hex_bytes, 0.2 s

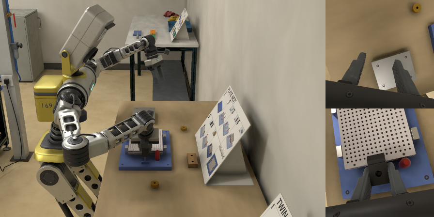R -62 784 1388, -1 84 54, 100 0 1, 28. L -9 669 1910, 30 94 -16, -47 0 -88, 50. Base. Camera 869, 1 40 92, 100 -1 0

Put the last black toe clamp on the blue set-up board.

7867FE8C2800800800FFF8008008008008008008C2800800800
